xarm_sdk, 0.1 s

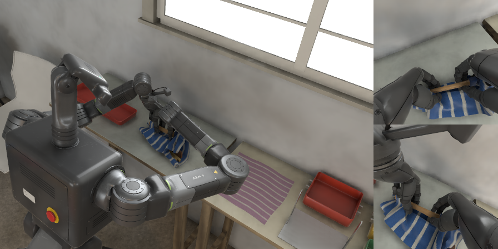R 527 -10 841, -5 25 -97, 100 -5 -7, 5, tips 15 39 124, 24 61 125, 6 57 125, -10 42 56, -22 42 51. L 532 63 819, -40 -32 -86, -89 -7 44, 5, tips 15 -36 124, 24 -56 125, 6 -58 125, -10 -41 60, -21 -39 55. Base. Camera -319 -608 1757, 65 41 -64, 58 -81 7
right.set_servo_cartesian([527.0, -10.3, 841.2, -176.1, -14.3, 86.4])
right.set_gripper_position(42)
right.move_thumb(15.0, 39.3, 124.3)
right.move_index(23.6, 60.7, 124.8)
right.move_middle(5.9, 57.4, 125.5)
right.move_ring(-10.4, 42.0, 56.0)
right.move_little(-21.8, 41.6, 51.0)
left.set_servo_cartesian([532.2, 63.0, 818.7, 152.7, -14.9, -77.7])
left.set_gripper_position(46)
left.move_thumb(14.8, -36.5, 123.8)
left.move_index(24.3, -55.6, 125.1)
left.move_middle(6.2, -57.7, 124.5)
left.move_ring(-9.9, -41.2, 60.4)
left.move_little(-21.5, -39.1, 55.3)
base.move(0.0, 0.0, 0.0)

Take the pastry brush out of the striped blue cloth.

right.set_servo_cartesian([527.0, -10.3, 841.3, -176.1, -14.3, 86.4])
right.set_gripper_position(0)
right.move_thumb(16.0, 51.8, 119.8)
right.move_index(22.8, 55.4, 123.2)
right.move_middle(5.6, 50.7, 122.7)
right.move_ring(-10.6, 42.3, 55.8)
right.move_little(-21.3, 41.6, 51.0)
left.set_servo_cartesian([535.0, 71.9, 825.2, 154.3, -12.9, -80.6])
left.set_gripper_position(118)
left.move_thumb(14.9, -32.1, 124.8)
left.move_index(23.7, -61.1, 126.1)
left.move_middle(6.2, -60.7, 125.6)
left.move_ring(-10.0, -40.3, 62.7)
left.move_little(-21.2, -39.5, 58.4)
base.move(0.0, -0.1, 0.0)
